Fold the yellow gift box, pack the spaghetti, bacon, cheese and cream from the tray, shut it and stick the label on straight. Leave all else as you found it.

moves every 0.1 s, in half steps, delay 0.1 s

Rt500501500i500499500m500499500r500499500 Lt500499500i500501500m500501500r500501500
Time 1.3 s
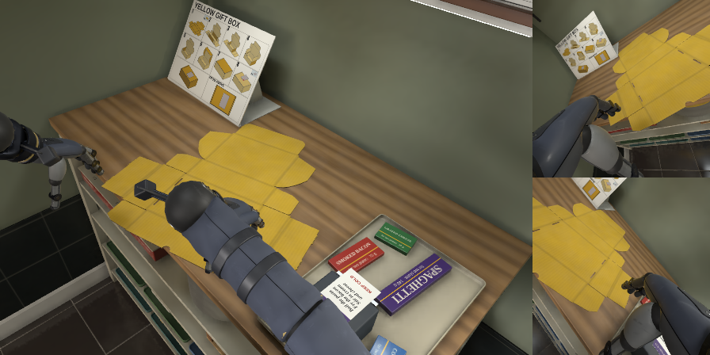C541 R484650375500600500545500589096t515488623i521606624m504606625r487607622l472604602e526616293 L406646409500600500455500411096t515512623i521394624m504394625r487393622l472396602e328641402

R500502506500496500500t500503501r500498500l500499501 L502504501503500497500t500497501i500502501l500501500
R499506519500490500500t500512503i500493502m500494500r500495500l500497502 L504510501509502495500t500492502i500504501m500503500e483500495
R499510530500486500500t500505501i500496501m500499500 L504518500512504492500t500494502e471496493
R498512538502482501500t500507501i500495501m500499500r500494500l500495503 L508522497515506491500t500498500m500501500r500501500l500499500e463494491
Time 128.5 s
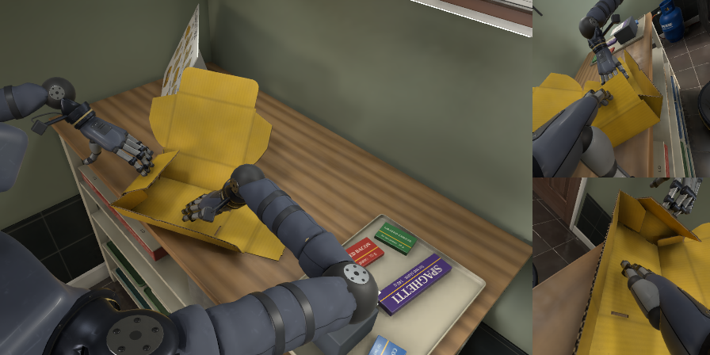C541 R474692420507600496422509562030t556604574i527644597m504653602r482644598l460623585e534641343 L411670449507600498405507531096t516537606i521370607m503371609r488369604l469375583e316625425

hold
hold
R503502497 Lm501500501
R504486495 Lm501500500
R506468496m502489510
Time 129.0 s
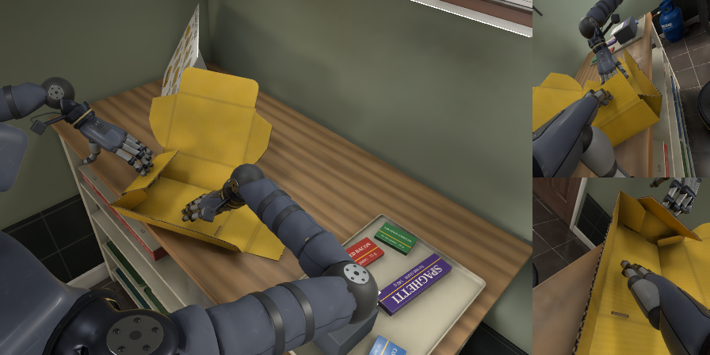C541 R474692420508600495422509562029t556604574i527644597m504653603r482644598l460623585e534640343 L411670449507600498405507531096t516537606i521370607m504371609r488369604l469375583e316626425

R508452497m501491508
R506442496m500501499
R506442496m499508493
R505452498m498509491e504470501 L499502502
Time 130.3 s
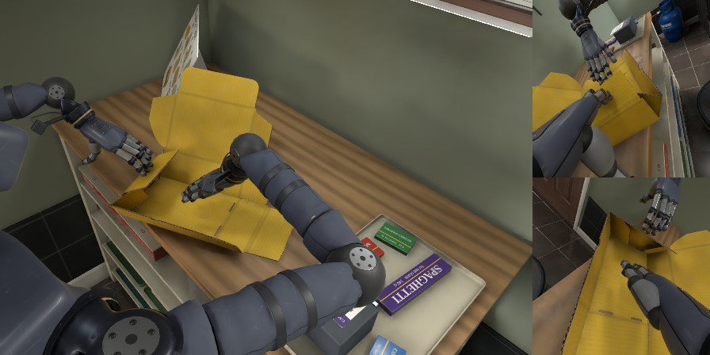C541 R476674418511599492422514561030t556604574i527644597m505653602r482644598l460623585e535631345 L410670449507600498405507531096t516537606i521370607m504370608r488369604l469375583e316626425

R542490497503508503500
R553490498505510504500
R559486498507510505500
R562482501506512507500
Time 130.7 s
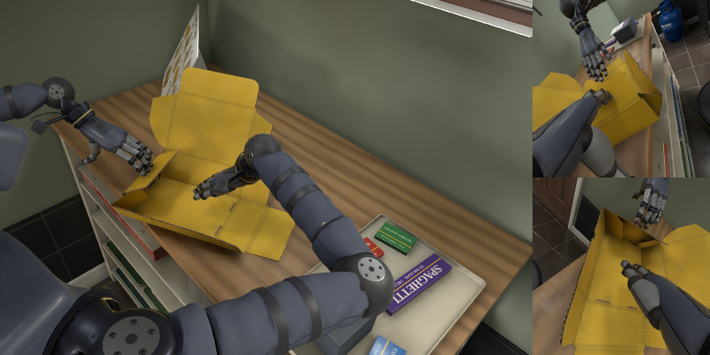C541 R484673418508599493425511565030t556604574i527644597m505653602r482644598l460623585e538631339 L410670449507600498405507531096t516537606i521370607m504369608r488369604l469375583e316626425

R565480505506514507500
R566480507506514507500
R569480511508514507500
R569478515509514506500e508492475
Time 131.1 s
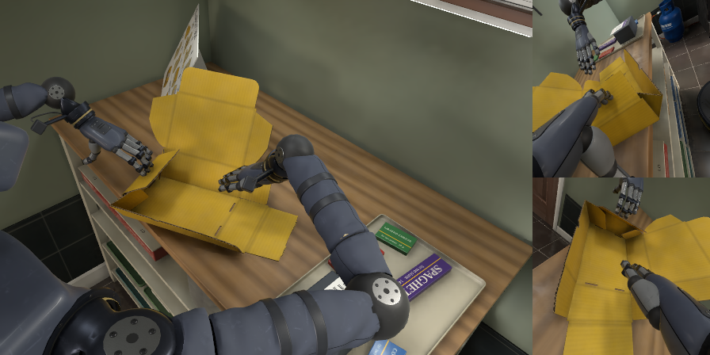C541 R498668419503600498431504573030t556604574i527644597m505653602r482644598l460623585e541631331 L410670449507600498405507531096t516537606i521370607m504369608r488369604l469375583e316626425

R570476519509514506500e506490481
R566474522508514507500
R561476525508514507500
R554476526509514506500
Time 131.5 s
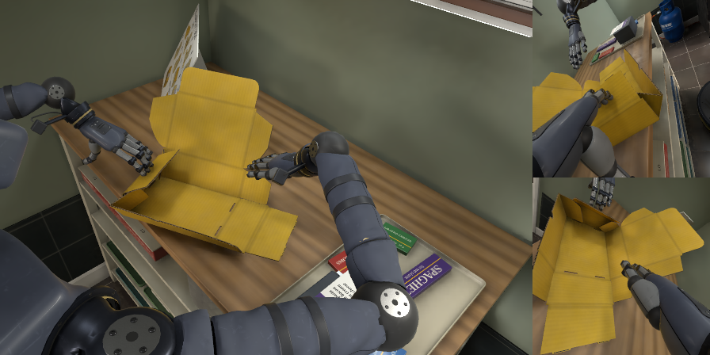C541 R513663423497600504439495579030t556604574i527644597m505653602r482644598l460623585e542630327 L410670449507600498405507531096t516537606i521370607m504369608r488369604l469375583e316625425

R546478529509514506500
R539478533507512505500 Lm499501501
R526476538507510505500
R514474546507508503500
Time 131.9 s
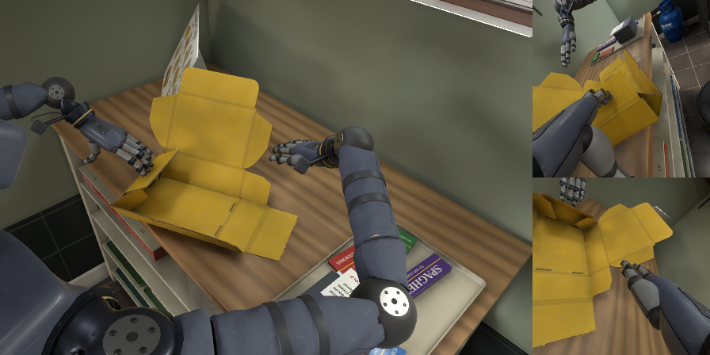C541 R523658429493599510448488585030t556604574i527644597m505653602r482644598l460623585e542630329 L411670449507600498405507531096t516537606i521370607m504369608r488369604l469375583e316625425

R502474559507508503500
R491472572507510503500 Lm500502501
R484472578507510503500e475482561
R477474579507508503500e470482563
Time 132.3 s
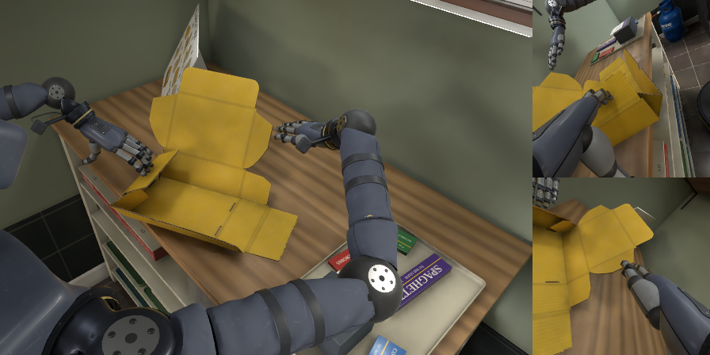C541 R524652442491598516454482587030t556604574i527644597m505653602r482644598l460623585e538628339 L411670449507600498405507531096t516537606i521370607m504369608r488369604l469375583e316625425

R475478572507506503500e469486556
R475484563506504500500
R475494550
R477502540502502501500
